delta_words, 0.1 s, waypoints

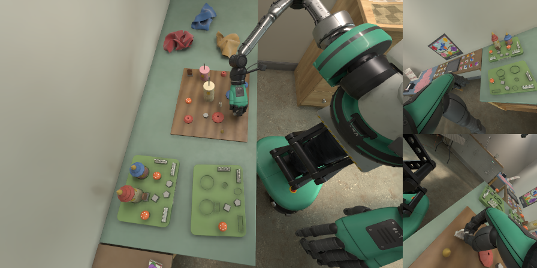R 150 743 423, 1 100 -9, 10 -9 -99, 0, tips 15 39 124, 24 52 125, 6 54 125, -10 40 59, -21 39 54. L 247 436 -27, 0 100 0, 92 0 39, 96, tips 15 12 123, 21 -106 124, 4 -106 125, -13 -107 122, -28 -104 102. Base. Camera 797, -3 92 39, 100 3 0

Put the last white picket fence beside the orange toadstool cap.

R up 30 near 70 cw 14t502513495i498492497m500495497r500501499l500501498 L left 1 B500500500
